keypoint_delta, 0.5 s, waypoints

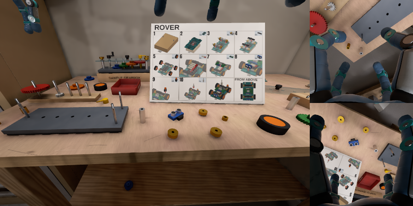R 76 -44 176, 0 100 0, -94 0 33, 126, tips 0 -73 123, 72 0 123, 0 72 123, -72 0 123. L -319 -31 300, 0 100 0, 99 0 12, 72, tips 0 46 124, 39 0 124, 0 -39 124, -39 0 124. Base. Head 19 29. Camera 203, 0 48 88, 100 0 0

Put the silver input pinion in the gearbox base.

R500500500 L472561551457499515542499487t500478499i483500499m500517499r517500499
